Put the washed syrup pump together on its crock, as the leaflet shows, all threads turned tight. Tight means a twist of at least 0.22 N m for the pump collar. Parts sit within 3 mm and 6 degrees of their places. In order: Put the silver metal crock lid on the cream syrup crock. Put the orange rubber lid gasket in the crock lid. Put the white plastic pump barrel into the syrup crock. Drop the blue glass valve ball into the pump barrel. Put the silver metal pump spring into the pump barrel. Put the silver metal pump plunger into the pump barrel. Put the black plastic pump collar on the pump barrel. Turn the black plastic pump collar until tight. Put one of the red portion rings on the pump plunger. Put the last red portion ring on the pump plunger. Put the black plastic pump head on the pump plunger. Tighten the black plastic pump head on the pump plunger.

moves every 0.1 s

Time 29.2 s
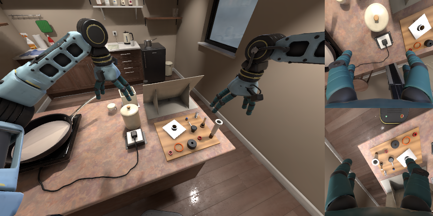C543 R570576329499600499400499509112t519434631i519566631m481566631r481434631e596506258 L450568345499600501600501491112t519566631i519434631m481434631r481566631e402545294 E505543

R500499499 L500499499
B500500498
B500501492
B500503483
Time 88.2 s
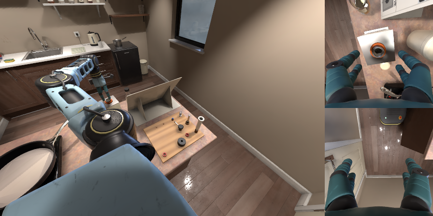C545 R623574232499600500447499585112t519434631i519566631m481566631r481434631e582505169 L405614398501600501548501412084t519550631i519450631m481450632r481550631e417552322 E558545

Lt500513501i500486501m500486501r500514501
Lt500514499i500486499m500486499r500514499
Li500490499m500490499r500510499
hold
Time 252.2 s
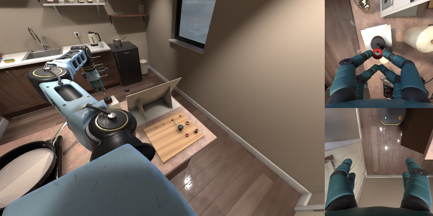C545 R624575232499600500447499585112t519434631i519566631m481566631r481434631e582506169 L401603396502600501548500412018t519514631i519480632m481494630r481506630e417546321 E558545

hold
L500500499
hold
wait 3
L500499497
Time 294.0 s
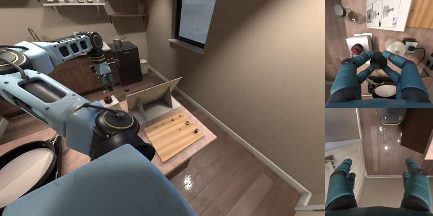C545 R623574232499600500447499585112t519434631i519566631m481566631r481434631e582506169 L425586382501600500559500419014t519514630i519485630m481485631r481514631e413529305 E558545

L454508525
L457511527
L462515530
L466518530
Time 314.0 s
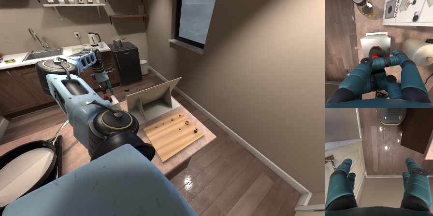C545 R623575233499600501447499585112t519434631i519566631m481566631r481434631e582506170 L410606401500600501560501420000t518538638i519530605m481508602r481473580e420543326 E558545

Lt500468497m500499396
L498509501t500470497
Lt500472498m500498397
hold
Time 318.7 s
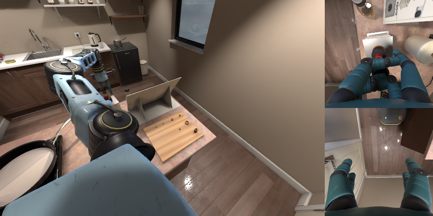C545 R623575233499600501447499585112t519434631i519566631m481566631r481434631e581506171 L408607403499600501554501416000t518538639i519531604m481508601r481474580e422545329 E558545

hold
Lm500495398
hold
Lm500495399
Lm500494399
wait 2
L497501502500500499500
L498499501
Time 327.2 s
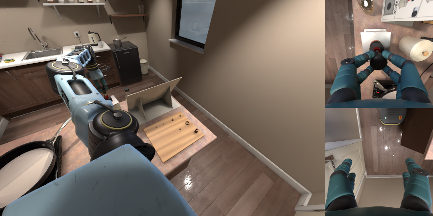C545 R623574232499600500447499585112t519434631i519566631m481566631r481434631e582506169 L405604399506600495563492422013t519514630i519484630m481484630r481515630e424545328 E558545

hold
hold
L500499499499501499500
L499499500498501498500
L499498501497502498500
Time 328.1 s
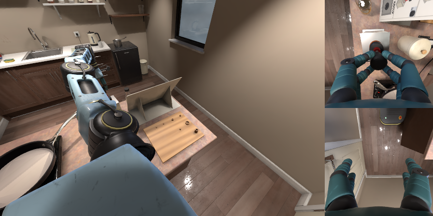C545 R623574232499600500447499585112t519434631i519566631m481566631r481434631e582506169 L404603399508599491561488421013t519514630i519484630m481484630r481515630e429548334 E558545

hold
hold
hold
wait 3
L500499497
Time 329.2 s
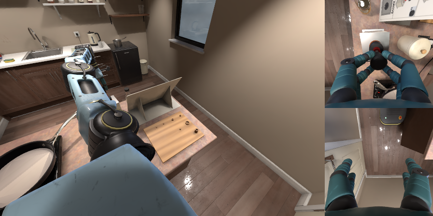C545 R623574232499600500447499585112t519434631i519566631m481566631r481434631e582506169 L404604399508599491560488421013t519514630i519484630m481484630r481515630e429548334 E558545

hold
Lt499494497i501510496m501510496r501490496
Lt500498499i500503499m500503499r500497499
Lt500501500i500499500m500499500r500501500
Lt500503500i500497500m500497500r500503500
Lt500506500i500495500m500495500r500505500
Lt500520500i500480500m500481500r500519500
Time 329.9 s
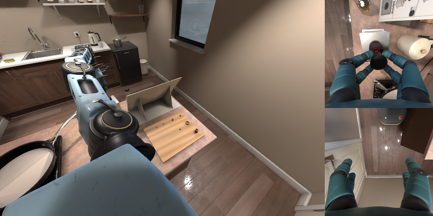C545 R623574232499600500447499585112t519434631i519566631m481566631r481434631e582506169 L404603399508599491560488421022t519519630i519480630m481480631r481519631e429548334 E558545

Lt500523500i500478500m500477500r500522500
Lt500516500i500485500m500485500r500516500
Lt500506500
Lr500502500
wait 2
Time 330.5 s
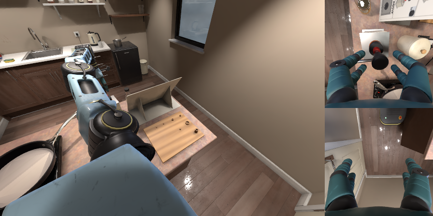C545 R623574232499600500447499585112t519434631i519566631m481566631r481434631e582506169 L404603399508599491560488421058t519537631i519463631m481463631r481537631e429548334 E558545

L500492498502500502500t500501500i500499500m500499500r500501500
L501483497504500503500t500505500i500495500m500495500r500505500
L503471494507500506500
L507462490509501507500t500505500i500494500m500495500r500505500
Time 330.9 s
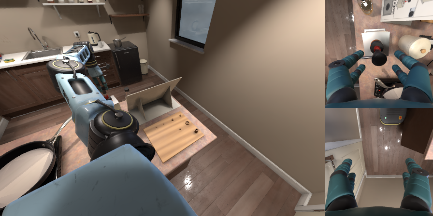C545 R623574232499600500447499585112t519434631i519566631m481566631r481434631e582506168 L405598399504600495561494421066t519542631i519459631m481459631r481541631e425544329 E558545

L515460483508501505500t500508500i500491500m500491500r500509500
L522461478t500505500i500494500m500495500r500505500
L528465474t500511500i500488500m500488500r500512500
L532469473t500504500i500495500m500495500r500505500
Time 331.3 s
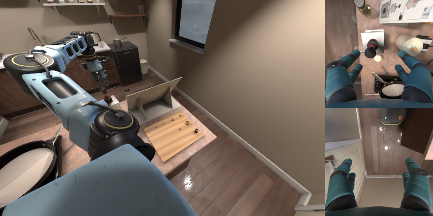C545 R624574232499600500447499585112t519434631i519566631m481566631r481434631e582506169 L412586393500600502560501420084t519551631i519450631m481450631r481549631e417536317 E558545

L536476472t500508500i500491500m500491500r500509500
L538481471i500495500
L540486471t500506500i500493500m500493500r500507500e494487477
L540488471t500505500i500495500m500495500r500505500
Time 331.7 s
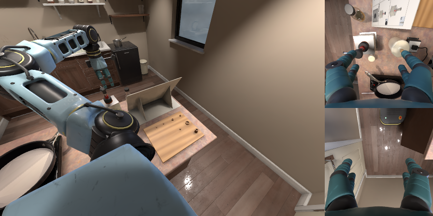C545 R623574232499600500447499585112t519434631i519566631m481566631r481434631e582505169 L424580384500600502560502420098t519557631i519443631m481443631r481557631e413531308 E558545

L541488471t500504500i500495500m500495500r500505500
L542488471t500504500i500495500m500495500r500505500
L542488471i500497500
L542488471t500504500i500496500m500496500r500504500
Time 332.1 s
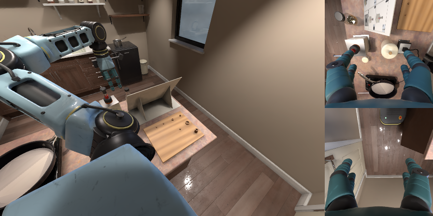C545 R623574232499600500447499585112t519434631i519566631m481566631r481434631e582505169 L437577376500600502560502420108t519562631i519438631m481438631r481562631e412528303 E558545

L542488471
L542488471t500503500i500497500m500497500r500503500e498500495
L538490474
L533492477t500502500
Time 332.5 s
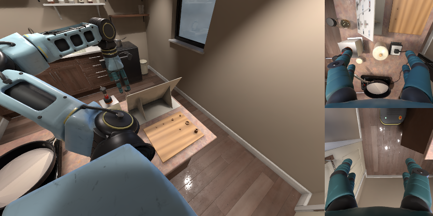C545 R623575233499600500447499585112t519434631i519566631m481566631r481434631e582506169 L450574367500600502560502420112t519565631i519435631m481434631r481566631e412527300 E558545

L526494482i500499500r500501500
L519495486
L511497490
L505498494
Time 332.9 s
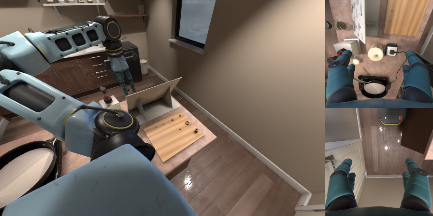C545 R623575232499600500447499585112t519434631i519566631m481566631r481434631e582506169 L455572364500600502560501420112t519567631i519434631m481434631r481566631e412526300 E558545

hold
hold
hold
hold
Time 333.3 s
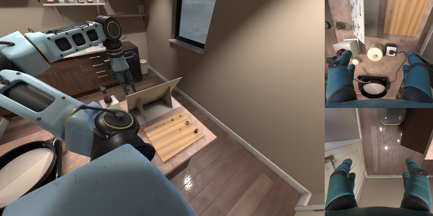C545 R623575232499600500447499585112t519434631i519566631m481566631r481434631e582506169 L456572363501600501560500420112t519567631i519434631m481434631r481566631e412527300 E558545

hold
hold
L499500499
hold
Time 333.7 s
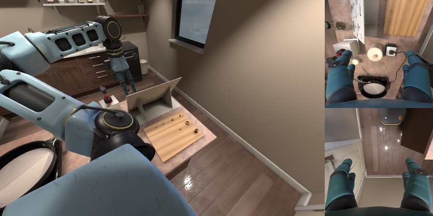C545 R623575232499600500447499585112t519434631i519566631m481566631r481434631e582506169 L456572363501600501560500420112t519567631i519434631m481434631r481566631e412527300 E558545

hold
hold
hold
hold
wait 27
done
